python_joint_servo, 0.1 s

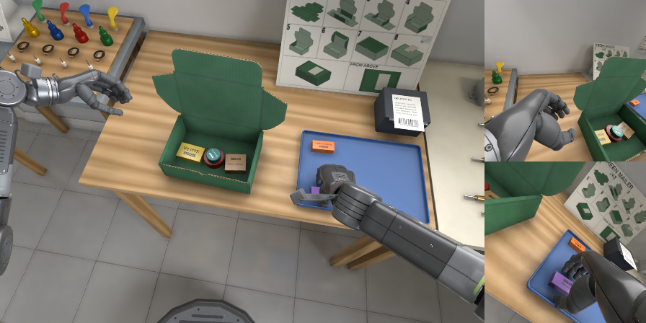R joints 99 65 -121 107 45 -44 71, 499 -334 821, 0 0 -100, 100 -6 0, 47, tips 15 16 125, 21 78 125, 4 78 125, -13 78 121, -27 80 109. L joints 59 22 -17 61 71 -75 11, 651 167 968, -14 -71 -69, -98 20 0, 30, tips 15 -24 124, 21 -69 125, 4 -69 125, -12 -70 122, -27 -71 109. Torso joints 270. Base. Camera 213 -151 1528, 46 3 -89, 4 -100 -1
right.servo_j([1.721, 1.137, -2.118, 1.873, 0.778, -0.760, 1.235])
right.gripper.move(0.047)
right.move_thumb(0.015, 0.016, 0.125)
right.move_index(0.021, 0.078, 0.125)
right.move_middle(0.004, 0.078, 0.125)
right.move_ring(-0.013, 0.078, 0.121)
right.move_little(-0.027, 0.080, 0.109)
left.servo_j([1.032, 0.386, -0.289, 1.067, 1.241, -1.311, 0.196])
left.gripper.move(0.030)
left.move_thumb(0.015, -0.024, 0.124)
left.move_index(0.021, -0.069, 0.125)
left.move_middle(0.004, -0.069, 0.125)
left.move_ring(-0.012, -0.070, 0.122)
left.move_little(-0.027, -0.071, 0.109)
torso.move(0.270)
base.move(0.000, 0.000, 0.000)

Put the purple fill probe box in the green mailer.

right.gripper.move(0.037)
right.move_thumb(0.015, 0.021, 0.125)
right.move_index(0.021, 0.073, 0.125)
right.move_middle(0.004, 0.073, 0.125)
right.move_ring(-0.013, 0.073, 0.121)
right.move_little(-0.028, 0.076, 0.109)
left.move_index(0.021, -0.070, 0.125)
left.move_middle(0.005, -0.069, 0.125)
left.move_little(-0.027, -0.072, 0.109)
